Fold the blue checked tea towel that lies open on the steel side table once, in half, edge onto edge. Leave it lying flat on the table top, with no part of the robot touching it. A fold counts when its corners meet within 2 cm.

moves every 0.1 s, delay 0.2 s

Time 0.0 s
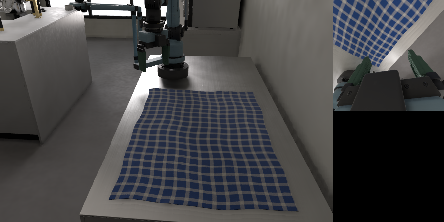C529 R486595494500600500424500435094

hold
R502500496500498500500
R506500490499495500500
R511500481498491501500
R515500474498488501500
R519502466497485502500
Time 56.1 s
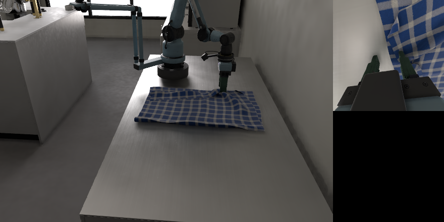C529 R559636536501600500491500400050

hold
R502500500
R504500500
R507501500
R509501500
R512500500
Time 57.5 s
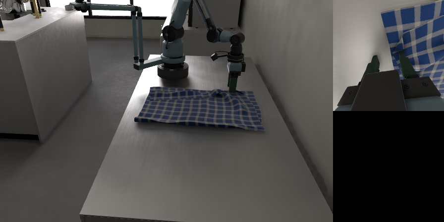C529 R570636537500600500491500400050

R501500500
hold
hold
R499494500
R498488499500500500503
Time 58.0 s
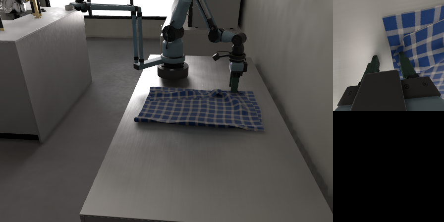C529 R571636537500600500491500400050

R495483498500500500503
R491482496500499500485
R480482492
R471483488500498500471
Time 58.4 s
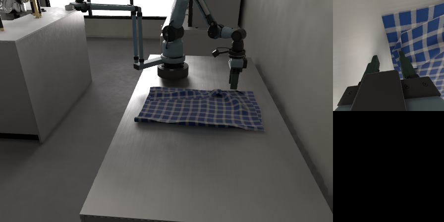C529 R570631536500600500491500400050

R464487485500498500500
R462492483500497501467
R461496483500497501500
R463499485500497500491
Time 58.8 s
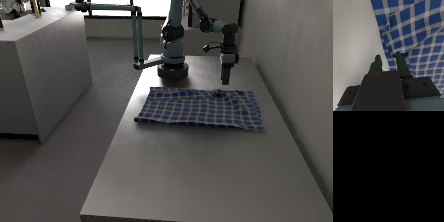C529 R557625531501600500494500400029

R463500487500498500500
R463501488500498501496
R461501487499498501500
R461501487499498501500
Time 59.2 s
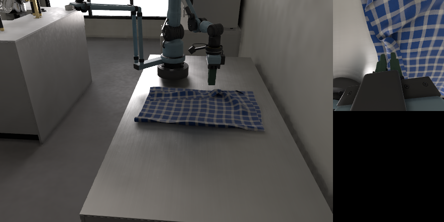C529 R542624525501600501497501400008

R460500486500498501500
R460500486500498501492
R460499486500498500500
R460500487500498500500
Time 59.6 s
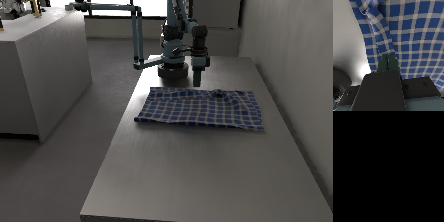C529 R526625519500600500500500400001

R461500487500498501500
R461501486499498501500
R461502485499497501500
R462503485500497501500
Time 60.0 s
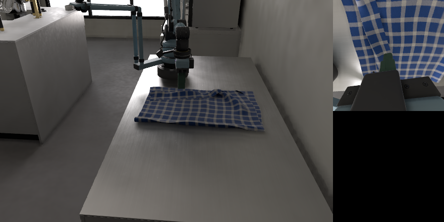C529 R510625514501600501503500400000

R460505485500497501500
R461508487500498500500
R469511490500498500500
R481512492
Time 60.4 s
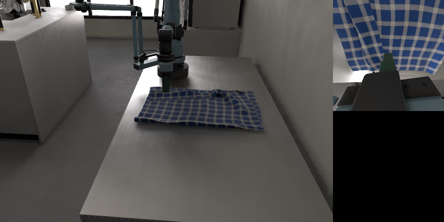C529 R494626508500600500507500400000

R491513495
R495513497
R498509499
hold
